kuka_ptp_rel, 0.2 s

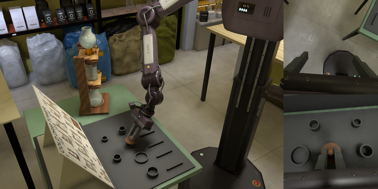R joints 45 45 -102 76 -7 -41 119, 501 -300 53, 52 -20 -83, -34 -94 0, 16. L joints -55 23 -14 145 20 -67 8, 255 199 255, 34 -1 -94, 0 -100 1, 110. Torso joints 896. Base. Camera 1144 289 866, -64 -53 -56, -63 77 0

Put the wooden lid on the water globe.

R: PTP_REL {A1 0.94, A2 3.65, A3 1.33, A4 5.26, A5 -1.77, A6 -1.60, A7 -0.28}
R: GRIP(0.0)
L: PTP_REL {A1 0.02, A2 0.06, A3 -0.05, A4 0.00, A5 0.06, A6 -0.01, A7 0.02}
